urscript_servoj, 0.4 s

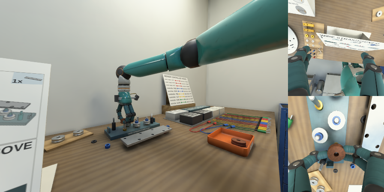R joints 99 61 -87 71 102 -81 -148, 582 -292 56, 0 0 -100, -100 2 0, 31, tips 0 -26 129, 12 23 131, -12 22 131. L joints 132 69 -84 71 -65 115 -55, 487 283 377, 0 0 -100, 0 -100 0, 126, tips 0 75 145, 12 -74 147, -12 -74 147. Torso joints 463. Base. Head -41 2. Camera 175 -60 200, 75 -66 -4, -66 -75 0
servoj([1.7281, 1.0591, -1.5230, 1.2454, 1.7751, -1.4113, -2.5910]) # right
rq_move(191) # right
set_thumb([0.000, -0.026, 0.129]) # right
set_index([0.012, 0.023, 0.131]) # right
set_middle([-0.012, 0.022, 0.131]) # right
servoj([2.2989, 1.2016, -1.4579, 1.2355, -1.1314, 2.0013, -0.9626]) # left
rq_move(0) # left
set_thumb([0.000, 0.075, 0.145]) # left
set_index([0.012, -0.074, 0.147]) # left
set_middle([-0.012, -0.074, 0.147]) # left
set_torso([0.463])
set_base([0.000, 0.000, 0.0000])
set_head([-0.7215, 0.0368])

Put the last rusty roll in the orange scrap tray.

servoj([1.7589, 1.1874, -1.5090, 1.3871, 1.7910, -1.4514, -2.4660]) # right
rq_move(221) # right
set_thumb([0.000, -0.018, 0.127]) # right
set_index([0.012, 0.015, 0.128]) # right
set_middle([-0.012, 0.015, 0.128]) # right
servoj([2.2954, 1.2007, -1.4589, 1.2381, -1.1305, 1.9984, -0.9612]) # left
set_base([0.000, 0.000, -0.0002])
set_head([-0.7196, 0.0367])
